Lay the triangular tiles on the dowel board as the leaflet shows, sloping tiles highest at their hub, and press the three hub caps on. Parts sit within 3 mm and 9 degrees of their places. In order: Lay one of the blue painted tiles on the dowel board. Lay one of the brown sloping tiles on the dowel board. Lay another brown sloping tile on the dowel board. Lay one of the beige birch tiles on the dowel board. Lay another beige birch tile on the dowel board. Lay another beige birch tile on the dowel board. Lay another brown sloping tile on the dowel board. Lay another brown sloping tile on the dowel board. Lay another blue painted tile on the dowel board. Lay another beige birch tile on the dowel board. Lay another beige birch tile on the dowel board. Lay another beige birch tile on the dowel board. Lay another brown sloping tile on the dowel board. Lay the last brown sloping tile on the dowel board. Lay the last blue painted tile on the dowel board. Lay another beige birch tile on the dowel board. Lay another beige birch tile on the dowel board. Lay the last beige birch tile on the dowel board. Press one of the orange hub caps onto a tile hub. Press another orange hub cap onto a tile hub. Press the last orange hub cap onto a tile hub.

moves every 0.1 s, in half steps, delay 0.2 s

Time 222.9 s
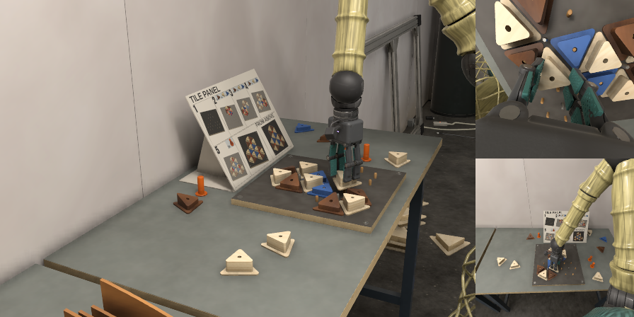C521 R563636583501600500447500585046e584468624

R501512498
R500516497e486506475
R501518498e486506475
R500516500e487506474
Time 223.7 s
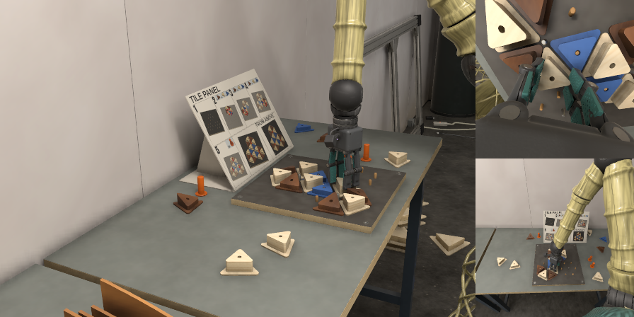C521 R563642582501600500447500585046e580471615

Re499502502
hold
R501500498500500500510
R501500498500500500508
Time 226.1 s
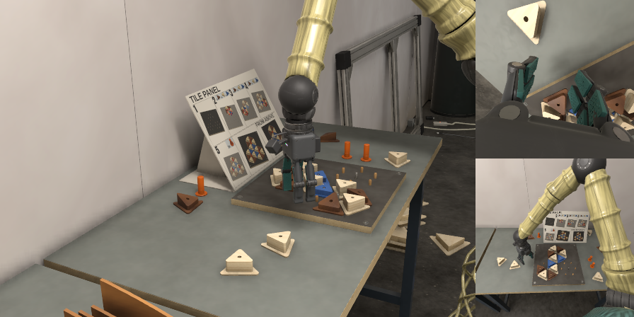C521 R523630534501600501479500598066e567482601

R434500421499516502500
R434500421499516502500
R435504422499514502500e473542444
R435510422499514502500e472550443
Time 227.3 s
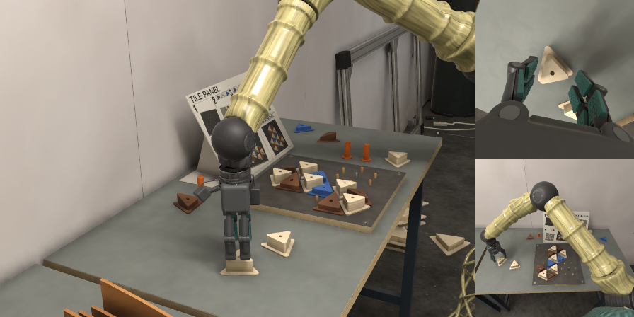C521 R493642498501600500504500600066e552508569

hold
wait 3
R499498502
hold
hold
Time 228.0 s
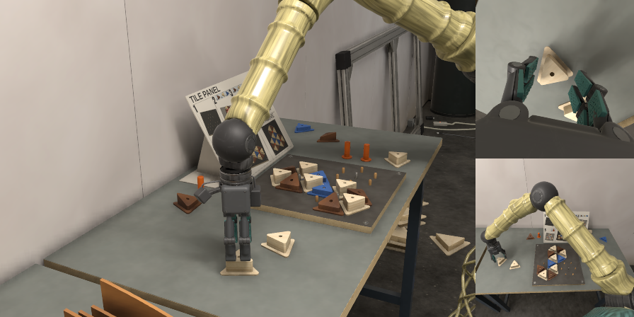C521 R493641498501600500504500600066e552508569

hold
R500512500
R502524501
R502524501
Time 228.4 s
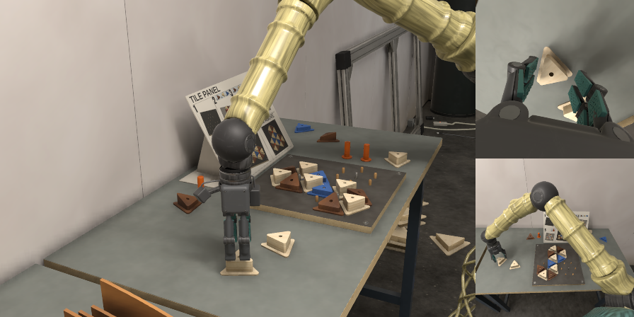C521 R493642498500600499504501600066e552509569

R500516500
hold
hold
R501500498500500500469
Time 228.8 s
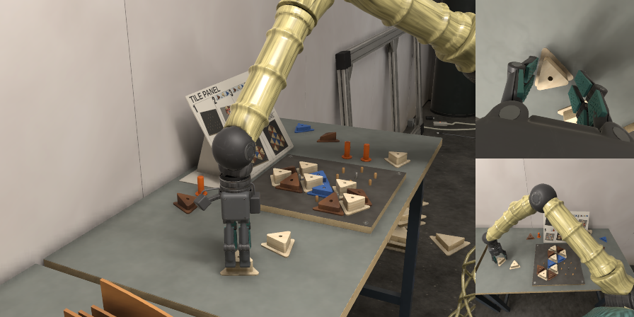C521 R493646498501600500504500600066e551511568

hold
hold
hold
hold
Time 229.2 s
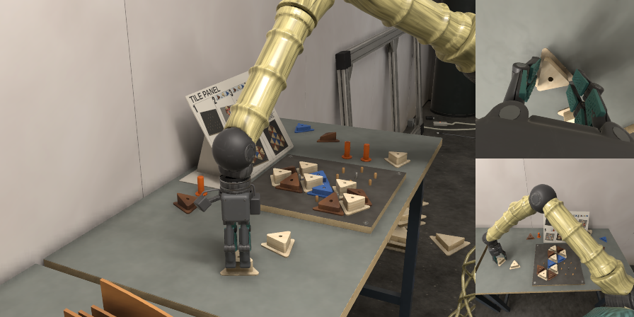C521 R493646498501600500504500600047e551511568

hold
R502474501500496500500
R504446505500492500500e513468524
R515420523500488500500e519448543
R527414541500484500500e526434560
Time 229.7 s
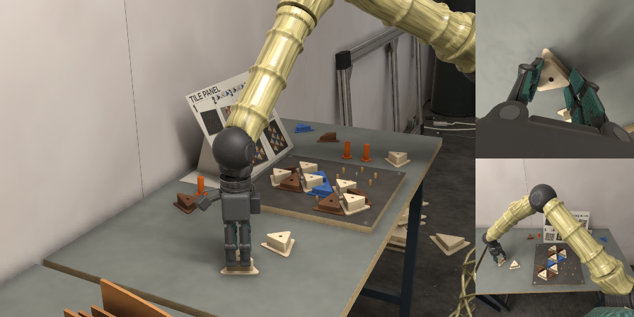C521 R493643498500600499502501600047e552507570

R543428560500482500500e528432571
R555452578501482498500e528440579
R559474586501480498500e528448579
R562488588501480498500e526458577
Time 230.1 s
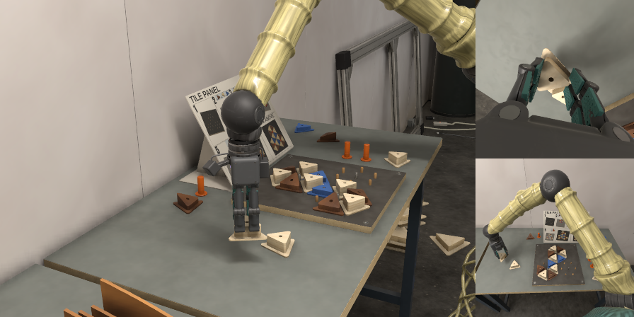C521 R502626511500600499489501599047e559493586

R564496592501482498500e526464577
R564498592501482498500e527466576
R564500592501482498500e527470576
R564500592501482498500e530474575
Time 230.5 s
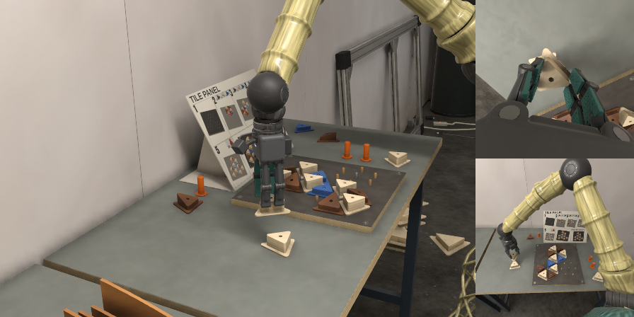C521 R514624529500600499476501597047e565484603

R564500592501482498500e533476578
R564500590501480498500e534478573
R562506588501480498500e532482569
R561516587503482500500e529488562
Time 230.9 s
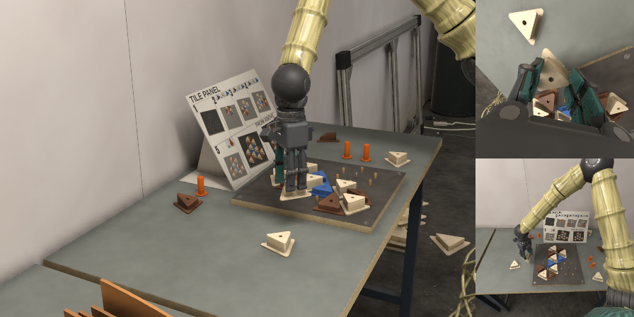C521 R529624551500600499461501592047e573478620

R554530575502484501500e516498546
R543542560500486500500e503504524
R526544536501490498500e490510500
R513536516
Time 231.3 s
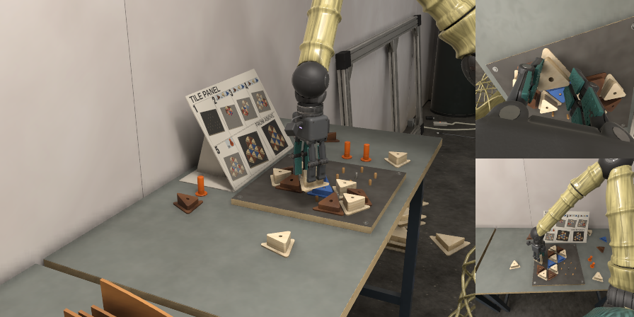C521 R540629567500600499450500587047e576477630

R504520505
hold
hold
hold
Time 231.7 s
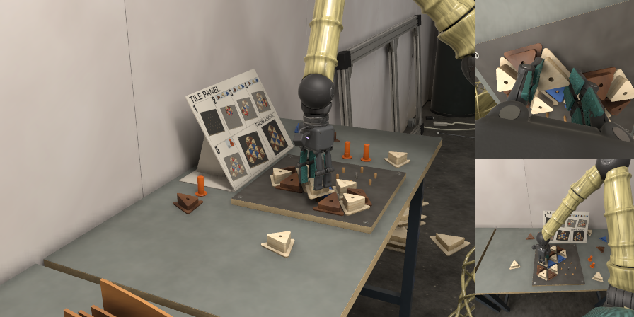C521 R543636570501600500448500585047e574478628

R500500497
R501500496
R501500496
hold
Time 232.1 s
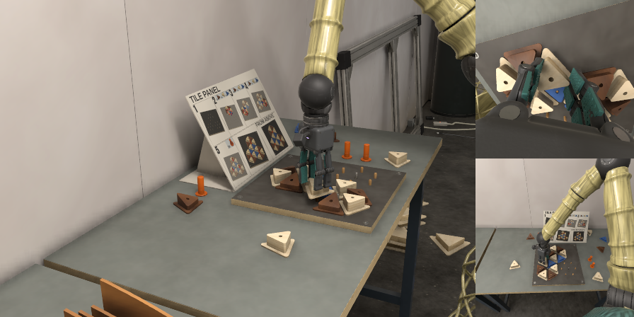C521 R543636570500600500448500585047e574478628

hold
hold
R500502500500498500500
R500508500
R500512500
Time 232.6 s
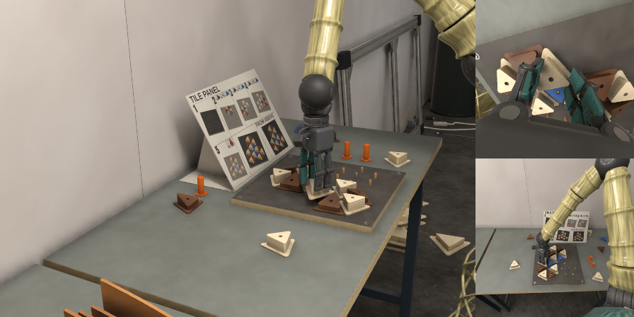C521 R543636570500600500447500585047e574478628

R502516501
R503516500
R501516498
R500514500
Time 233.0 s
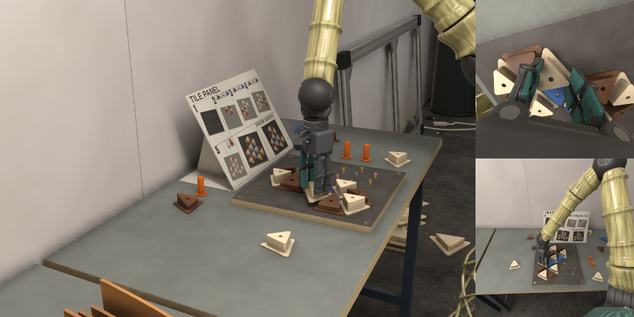C521 R543640570501600500447500585047e572480625

R500514500
hold
hold
hold
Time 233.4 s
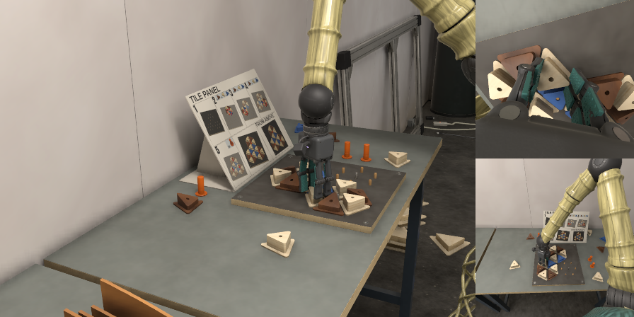C521 R543642570501600500447500585047e570481623

hold
R500502500500500500510
R500502500500500500506
hold
hold
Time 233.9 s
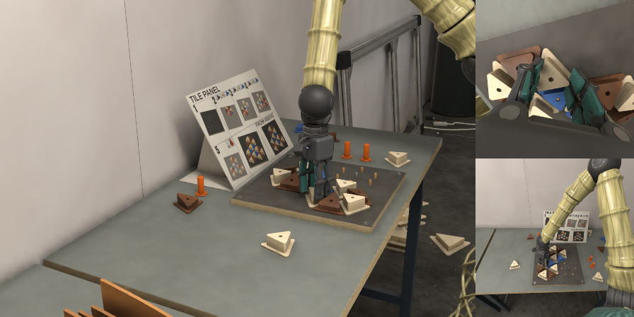C521 R543643570501600500447500585056e570481623

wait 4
R502498501
hold
hold
hold
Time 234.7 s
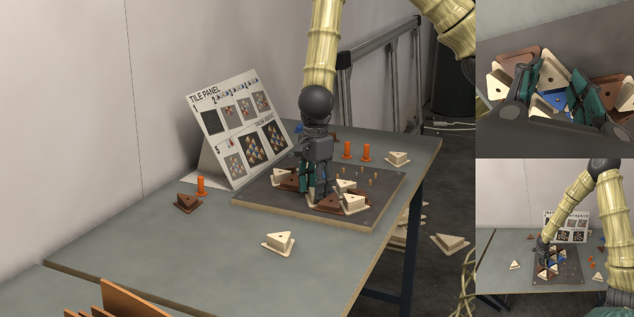C521 R543642570501600500447500585053e570481623

R500476500e513492524
R493454500500502500513e526486543
R462448502500508500500e521494547
R427456502500514500500e505508541
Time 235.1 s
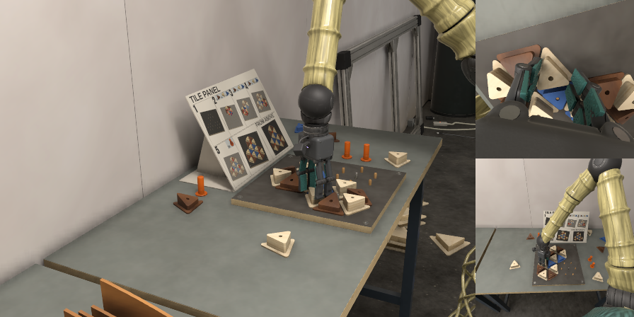C521 R542637570500600500448500585057e573479627

R408472501500516500500e489520529
R402486504500516500500e477530515
R400494503500514500500e469534505
R402498504502516501500e467536498
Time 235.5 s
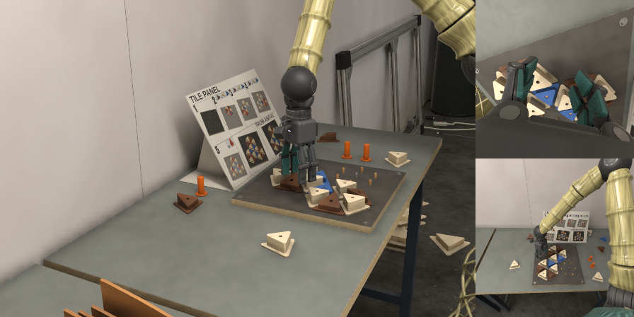C521 R526631571500600500456501590066e572483634

R401502505502516501500
R399502504499514502500
R398500501499514502500
R401500501502516501500e467538481
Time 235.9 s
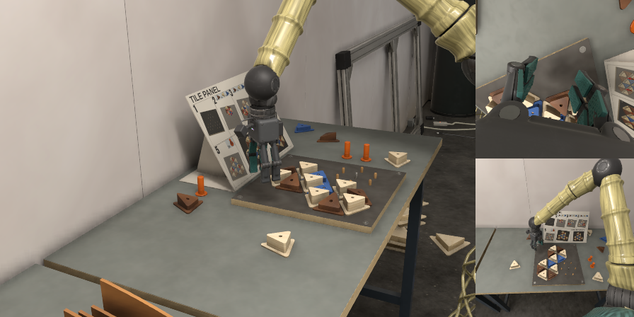C521 R504630572501600500467500594066e564491634

R401500501500516503500e465540480
R402504504500516503500e465542477
R402510504500514503500e463548473
R404518503500514503500e460554469
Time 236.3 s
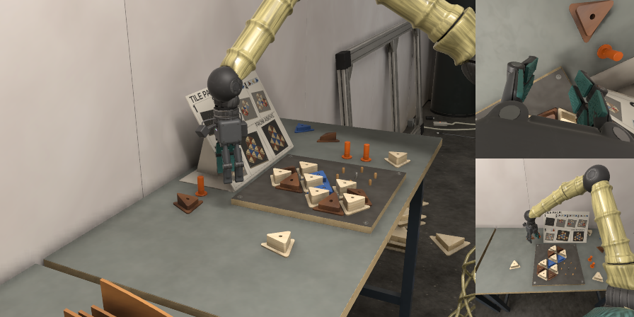C521 R482630573501600500478500598066e556501630

R417530502500514503500
R436540501500512503500
R463542501500508503500
R486534500
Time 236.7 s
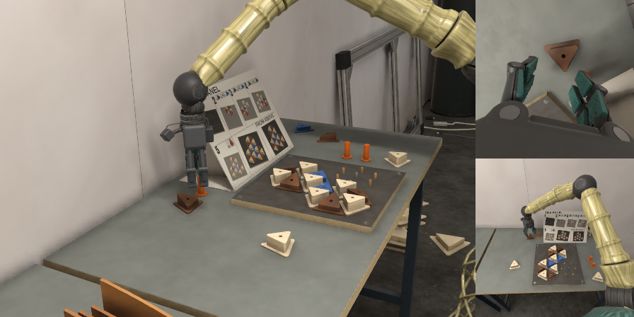C521 R462635574501600500489500599066e548513623

R496518499
R501504498
R502500497500500500500
hold
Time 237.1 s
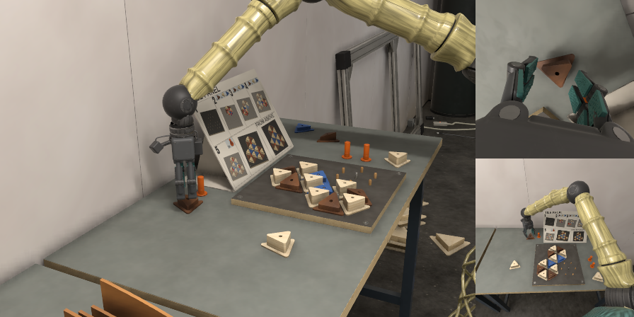C521 R459641574500600500491500600066e546516621

hold
R500514500
R499530502
R499534502
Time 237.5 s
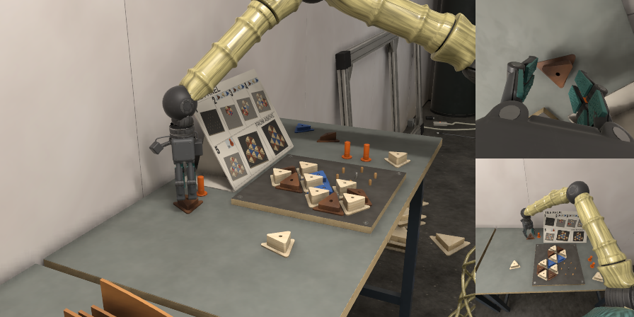C521 R459643574500600500491500600066e545517621

R500528500
R501518498
R501510498
hold
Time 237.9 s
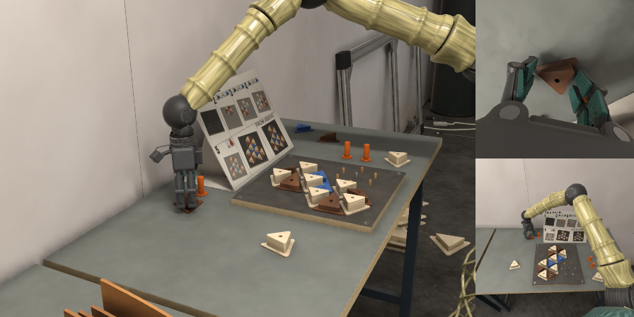C521 R458649574501600500491500600066e544521619

hold
R500498500500500500468
hold
hold
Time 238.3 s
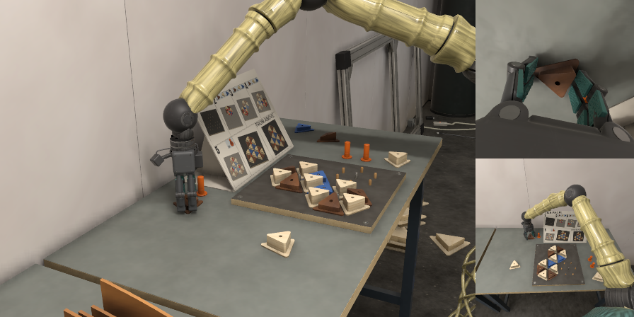C521 R458650574501600500491500600066e544521619

hold
hold
hold
R503474500500496500500e506490512
R507446497500492500500e515472520
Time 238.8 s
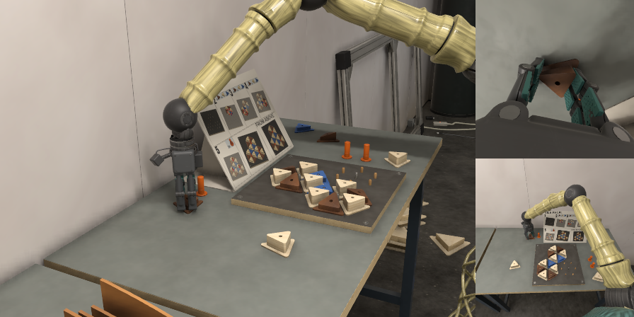C521 R458649574501600500491500600047e544521619

R519422491500484500500e525452520
R538412485500478500500e533440523
R559422476500476500500e537438524
R578440470501476498500
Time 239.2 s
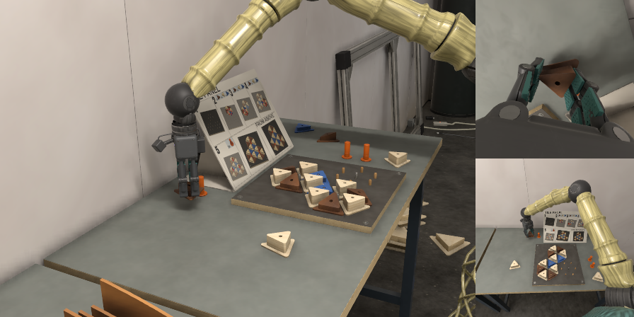C521 R462635572500600500480500598047e549512624

R592464467501476498500
R599482465500476497500
R600492463500476497500e527462510
R600496463500476497500e524468507
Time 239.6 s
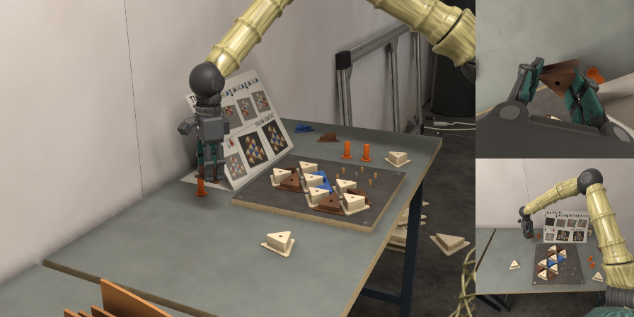C521 R481626565500600500462500593047e557499627

R601500461500476500500e523468502
R602500460500476500500
R602498460500474497500
R601498461500474497500
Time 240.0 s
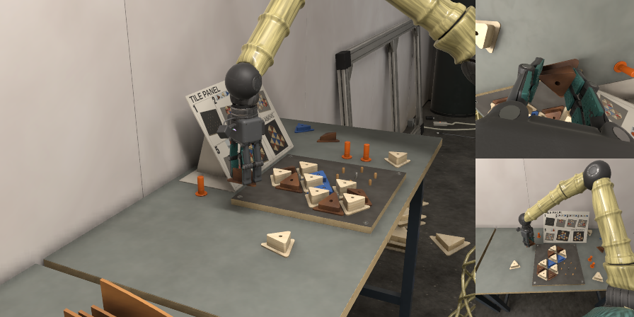C521 R503626557499600500446499584047e563491627

R600500463500476497500e520474485
R598500462500476500500e517476483
R592500464500478500500
R581500469500482497500
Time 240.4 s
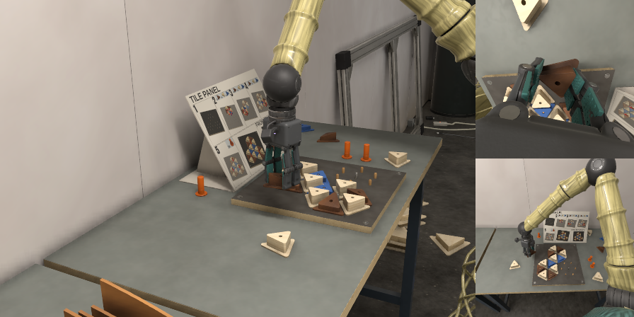C521 R525626549499600500431499572047e567484623

R561504477500488497500
R539506486
R519504494
R507500497
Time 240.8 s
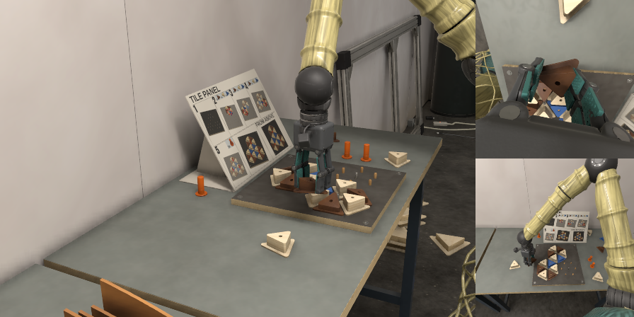C521 R540627543500600500425500566047e570480618

hold
hold
B499500499
B492500492
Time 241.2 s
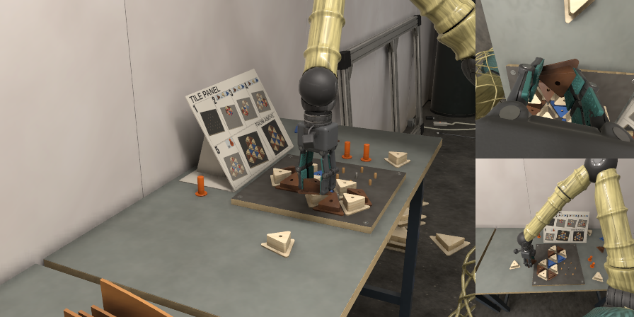C521 R540627543500600500425500566047e570480618

B480500480
R507496505 B466501468
R508494506 B455502457
B447502450
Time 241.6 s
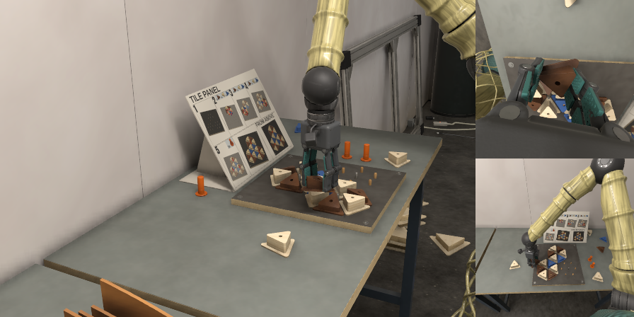C521 R549627560501600500430500571047e582480628

R502498501 B442503447
B442503446
B447502451
B455502459
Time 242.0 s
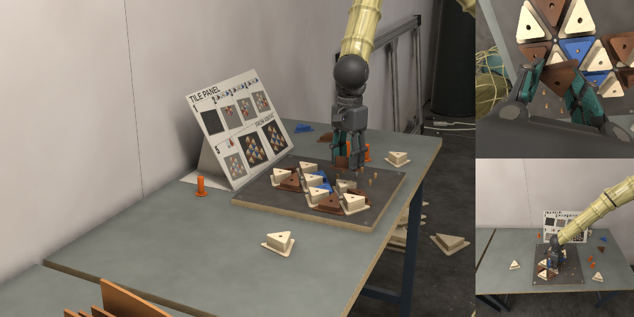C521 R573627589500600500441500581047e618480655

R496502495 B466501469
R496502495 B480501483
R495502494
hold
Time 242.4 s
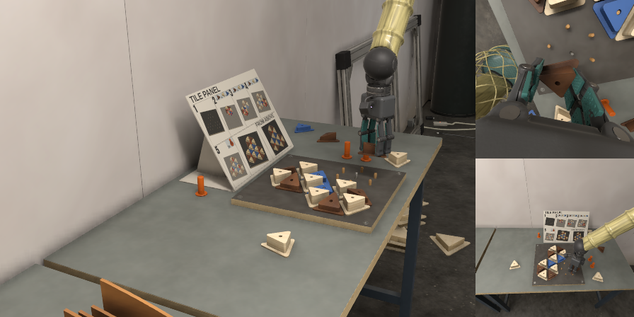C521 R591626606500600500449500586047e642480667

hold
hold
hold
hold
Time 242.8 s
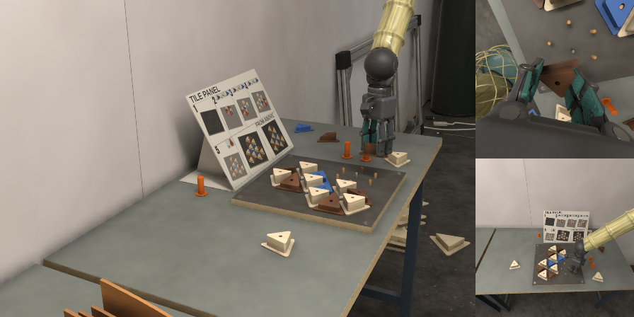C521 R591627605501600500449500586047e642480666

hold
R501510498 B500500500
R502522497
R502542497
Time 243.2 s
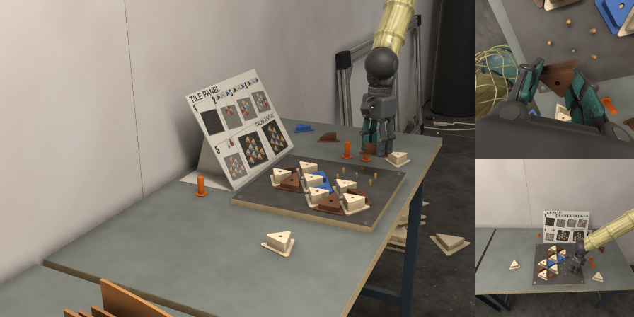C521 R591628605501600500449500586047e642480666

R500554497
R500548500e471520479
R501532498500498503500e480514486
R503514500e490506493
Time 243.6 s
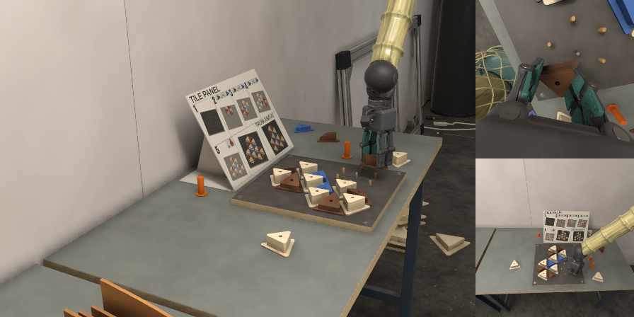C521 R590638605501600500449500586047e635484661

Re498500496
hold
R500500500
hold
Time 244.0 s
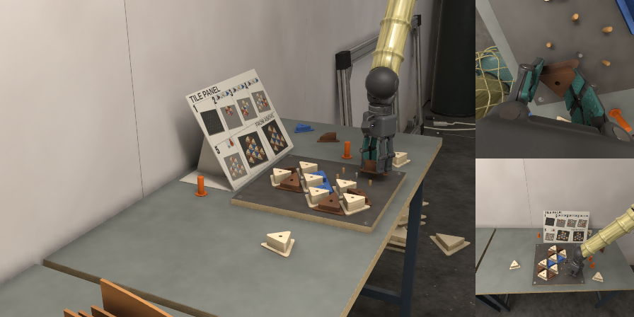C521 R591640605500600500448499585047e634485660

R503502500
R504504498498500499500
R503510500
R500516500
R500518500
